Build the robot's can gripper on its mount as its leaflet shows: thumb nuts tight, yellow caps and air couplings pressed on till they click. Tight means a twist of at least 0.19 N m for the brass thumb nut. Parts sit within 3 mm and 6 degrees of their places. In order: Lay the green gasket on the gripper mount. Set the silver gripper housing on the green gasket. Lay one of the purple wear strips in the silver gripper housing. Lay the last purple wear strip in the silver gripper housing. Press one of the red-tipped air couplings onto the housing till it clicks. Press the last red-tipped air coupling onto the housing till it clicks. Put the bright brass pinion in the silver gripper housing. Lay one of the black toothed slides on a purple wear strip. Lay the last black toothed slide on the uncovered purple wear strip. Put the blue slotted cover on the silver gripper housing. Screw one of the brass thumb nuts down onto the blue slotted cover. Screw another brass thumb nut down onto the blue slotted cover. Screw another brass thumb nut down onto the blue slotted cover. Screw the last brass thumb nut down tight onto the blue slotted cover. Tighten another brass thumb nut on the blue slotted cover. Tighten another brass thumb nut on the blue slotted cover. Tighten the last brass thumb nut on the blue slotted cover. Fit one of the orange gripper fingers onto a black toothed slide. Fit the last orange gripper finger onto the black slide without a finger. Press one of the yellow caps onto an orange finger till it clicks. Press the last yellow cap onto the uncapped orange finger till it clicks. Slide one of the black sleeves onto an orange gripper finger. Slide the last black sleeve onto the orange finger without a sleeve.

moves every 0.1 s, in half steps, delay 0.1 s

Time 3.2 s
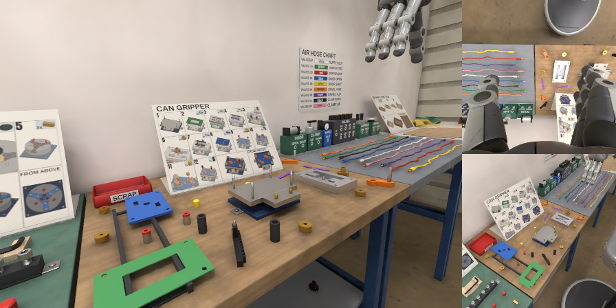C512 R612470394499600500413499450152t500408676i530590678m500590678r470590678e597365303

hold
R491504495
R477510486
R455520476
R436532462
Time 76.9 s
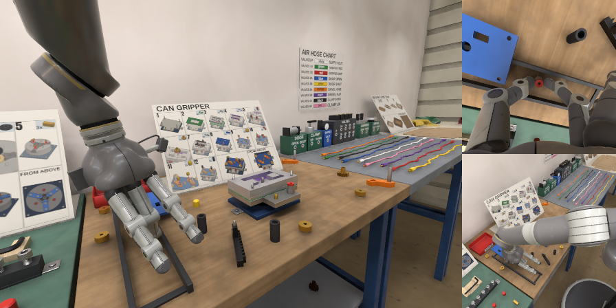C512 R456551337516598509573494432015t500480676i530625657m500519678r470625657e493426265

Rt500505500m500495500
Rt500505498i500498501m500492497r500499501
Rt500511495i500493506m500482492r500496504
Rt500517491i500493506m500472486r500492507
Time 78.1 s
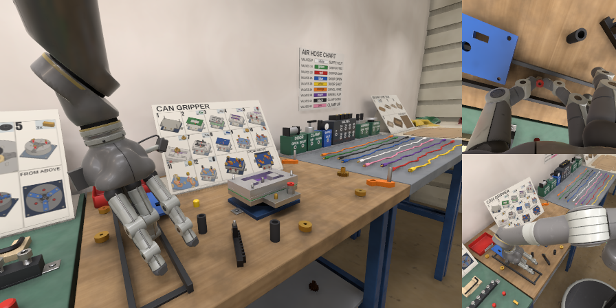C512 R456551337516598509573494432008t500484675i530604672m500516677r470606671e493426265

Rr500497501
R503498501i500496502r500497501
R503488501i500497501r500497501
R502474499r500495502
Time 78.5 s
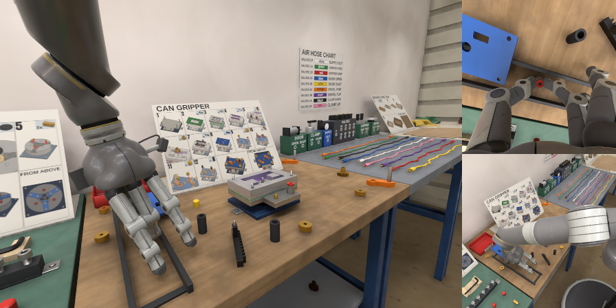C512 R456551337516598509573494432008t500485675i530597675m500516677r470600674e493426265

R518458501501492502500
R541446504502482504500
R572440510499468503500
R599442516498456501500
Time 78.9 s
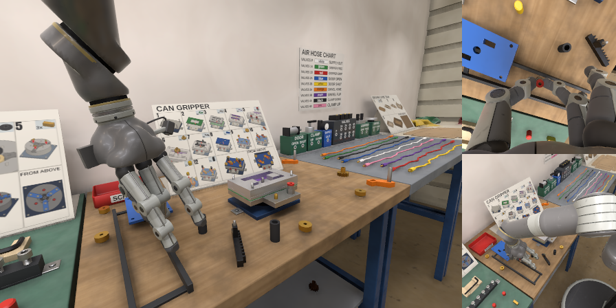C512 R462541338513599511580496440008t500485675i530595676m500516677r470596676e497417263

R616456522498450501500
R625470522497446499500
R628482523499446498500
R628492523501446497500
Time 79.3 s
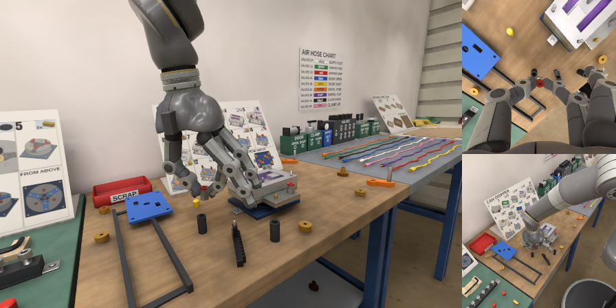C512 R487533342507599514597497475008t500485675i530595676m500516677r470596676e510394269

R620500525501448497500
R607504530501450497500
R589508536501458497500
R573510538503466497500
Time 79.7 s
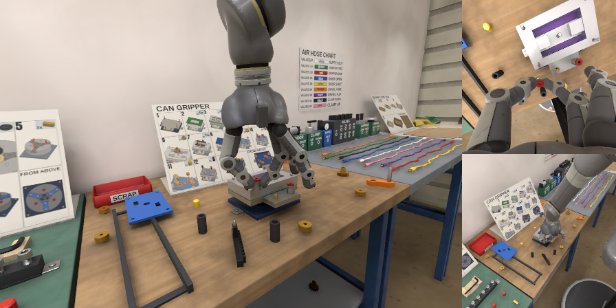C512 R512533348502599517599496514008t500485675i530595676m500516677r470596676e526381286

R548512530502476499500
R522518516500488500500
R507514506
R500506500
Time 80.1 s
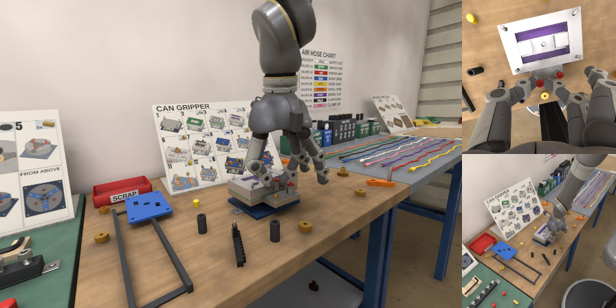C512 R521536354500598518596495529008t500485675i530595676m500516677r470596676e534379300

hold
hold
hold
R500504500
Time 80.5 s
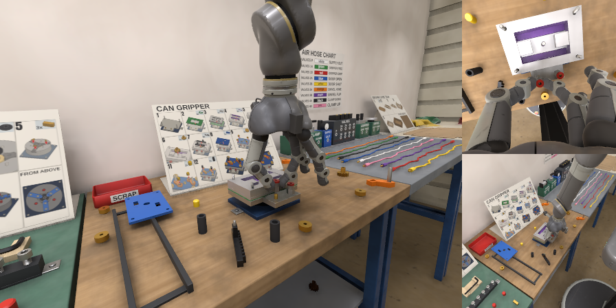C512 R521536353500598518596495529008t500485675i530595676m500516677r470596676e534379300

R500508500
R501510502
R501508502
R500506500
